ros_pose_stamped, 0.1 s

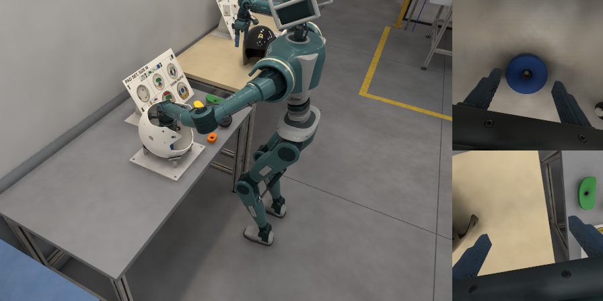R 422 -338 317, 0 0 -100, 0 100 0, 110. L 467 379 77, 7 0 -100, -2 -100 0, 72. Base. Camera -282 1358 1151, 30 -67 -68, -89 -44 4
right_pose: {position: {x: 0.4222, y: -0.3382, z: 0.3173}, orientation: {x: 0.000, y: 1.000, z: 0.000, w: 0.000}}
right_gripper: {position: 0.1100}
left_pose: {position: {x: 0.4670, y: 0.3793, z: 0.0775}, orientation: {x: 0.999, y: -0.009, z: 0.034, w: 0.002}}
left_gripper: {position: 0.0724}
base: {forward: 0.0000, left: 0.0000, turn_left: 0.000}

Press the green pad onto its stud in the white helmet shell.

right_pose: {position: {x: 0.4223, y: -0.3382, z: 0.3172}, orientation: {x: 0.000, y: 1.000, z: 0.000, w: 0.000}}
left_pose: {position: {x: 0.4654, y: 0.3809, z: 0.1095}, orientation: {x: 0.999, y: -0.004, z: 0.034, w: 0.002}}
